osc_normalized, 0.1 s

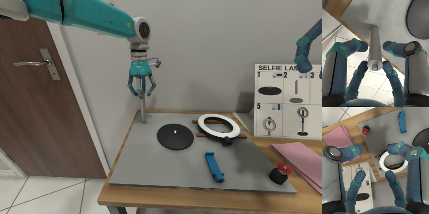R 356 -254 303, 0 0 -100, 89 45 0, 53, tips 0 -33 124, 33 0 123, 0 33 123, -33 0 123. L 598 101 160, 0 0 -100, 0 -100 0, 35, tips 0 24 123, 24 0 123, 0 -24 123, -24 0 123. Base. Head 3 29. Camera 168 5 334, 88 4 -48, 5 -100 0

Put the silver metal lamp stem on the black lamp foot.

[0.000, 0.000, 0.000, 0.000, 0.000, 0.000, 0.16, 0.000, 0.000, 0.000, 0.000, 0.000, 0.000, 0.000, 0.000, 0.000, 0.000, 0.000, 0.000, -0.002, 0.000, -0.004, 0.000, 0.000, 0.000, 0.45, 0.000, 0.000, 0.000, 0.000, 0.000, 0.000, 0.000, 0.000, 0.000, 0.000, 0.000, 0.000, 0.000, 0.000, 0.000, 0.000, 0.000]
